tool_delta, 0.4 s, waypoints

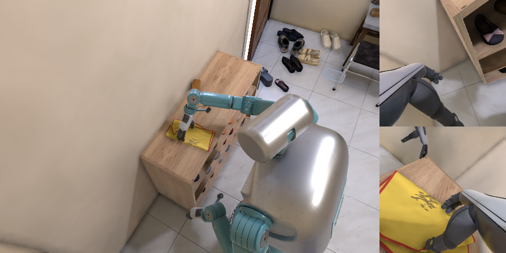R -96 1216 713, 1 100 2, -59 3 -81, 76, tips 15 4 124, 21 95 125, 4 95 125. L -29 1309 289, 20 98 -4, 96 -20 -19, 96, tips 15 12 123, 21 -106 124, 4 -106 125. Camera 1853, -6 85 53, 100 7 0

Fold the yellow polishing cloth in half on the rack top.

R500493502501500500511t500492500i500502499m500508500 L500500500500500500500
